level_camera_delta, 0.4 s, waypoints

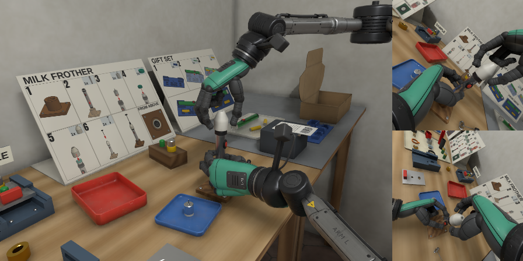R 51 209 633, 1 100 0, -98 1 -21, 40, tips 15 19 124, 23 74 125, 6 74 125, -10 40 66, -22 39 59. L 49 294 627, -6 17 98, 100 0 6, 16, tips 15 -32 124, 26 -62 126, 7 -62 125, -10 -42 56, -22 -41 51. Base. Camera 383, -1 34 94, 100 2 0

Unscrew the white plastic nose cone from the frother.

R500500498501588500501t500500500m500500500r500500500l500500500 L500500500500500500485t504465484i496516494m498518491r500501500l501500500 B500500500
